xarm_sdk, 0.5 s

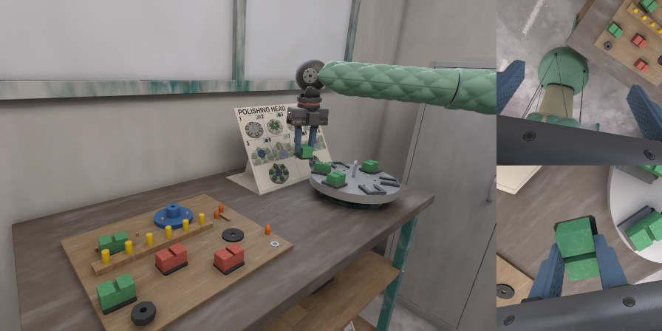R 487 -736 173, 0 1 -100, -75 -66 0, 32. L 637 -24 532, 0 0 -100, 0 -100 0, 110. Camera 272 71 401, 42 -84 -33, -89 -46 4
right.set_servo_cartesian([486.9, -735.9, 173.5, -179.8, 0.4, -48.8])
right.set_gripper_position(245)
left.set_servo_cartesian([637.5, -24.1, 531.9, -179.9, 0.1, 0.0])
left.set_gripper_position(850)

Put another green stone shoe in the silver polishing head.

right.set_servo_cartesian([404.7, -852.9, 191.1, -180.2, 0.1, -53.0])
right.set_gripper_position(152)
left.set_servo_cartesian([637.6, -24.2, 531.7, -180.0, 0.0, 0.0])
